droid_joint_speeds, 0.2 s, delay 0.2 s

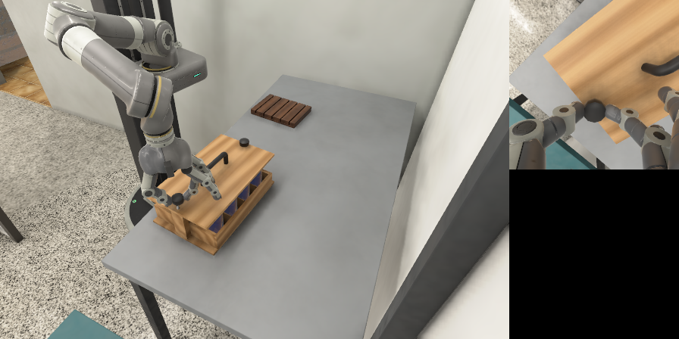R joints 72 67 74 74 -91 98 -94, 604 -373 157, 2 3 -100, 48 87 4, 24, tips 0 -24 175, 30 94 176, 0 23 177, -30 94 176. Torso joints 780. Base. Camera 1117 -679 741, -49 57 -66, 76 65 0

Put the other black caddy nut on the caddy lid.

[-0.01, 0.03, -0.03, -0.04, 0.00, -0.02, -0.03, 0.94, 0.000, 0.000, 0.000, 0.000, 0.000, 0.000, 0.000, 0.000, 0.000, 0.000, 0.000, 0.000, 0.000, 0.000, 0.000, 0.00]
